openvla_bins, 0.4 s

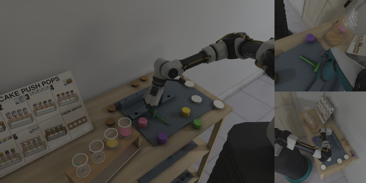R 93 88 1029, 11 62 77, -55 69 -48, 34, tips 15 14 124, 15 81 126, 7 43 74, -10 40 66, -21 39 59. Base. Camera 803, 1 -76 -65

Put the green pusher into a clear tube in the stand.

124 128 133 103 140 122 97 128 128 128 128 128 128 128 128 128 128 128 128 128 128 128 128 128 128
